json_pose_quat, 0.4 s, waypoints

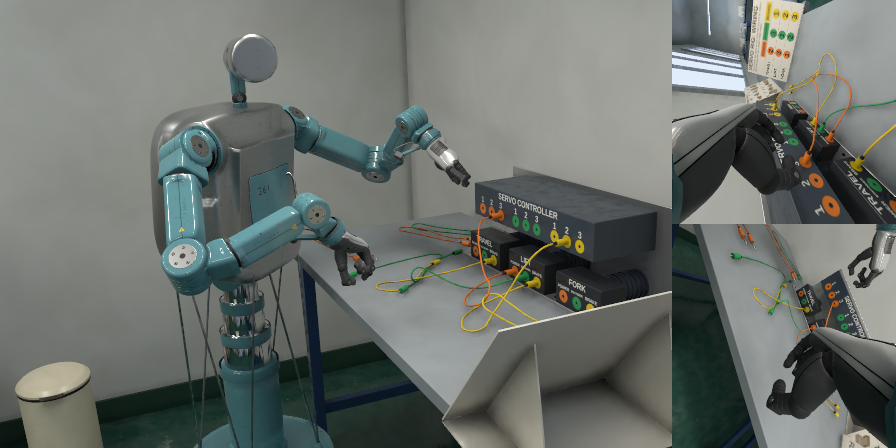R 445 -161 112, 23 -8 -97, 30 95 0, 13, tips 17 27 107, 17 66 108, 6 44 74. L 580 236 256, 43 37 -82, -65 76 0, 12, tips 17 -28 107, 17 -66 108, 6 -44 74. Base. Camera 1050 -1470 653, -43 86 -26, 90 43 -7
{"right": {"position": [0.445, -0.161, 0.112], "rotation": [0.123, 0.152, 0.981, -0.021], "gripper": 0.013, "thumb": [0.017, 0.027, 0.107], "index": [0.017, 0.066, 0.108], "middle": [0.006, 0.044, 0.074]}, "left": {"position": [0.580, 0.236, 0.256], "rotation": [0.280, -0.331, 0.895, 0.103], "gripper": 0.012, "thumb": [0.017, -0.028, 0.107], "index": [0.017, -0.066, 0.108], "middle": [0.006, -0.044, 0.074]}, "base": [0.000, 0.000, 0.000]}

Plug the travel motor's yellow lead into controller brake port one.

{"right": {"position": [0.446, -0.162, 0.111], "rotation": [0.122, 0.152, 0.981, -0.021], "index": [0.017, 0.067, 0.108], "middle": [0.006, 0.043, 0.074]}, "left": {"position": [0.581, 0.235, 0.255], "rotation": [0.280, -0.330, 0.896, 0.104], "index": [0.017, -0.067, 0.107], "middle": [0.006, -0.044, 0.075]}, "base": [0.037, -0.057, 0.131]}
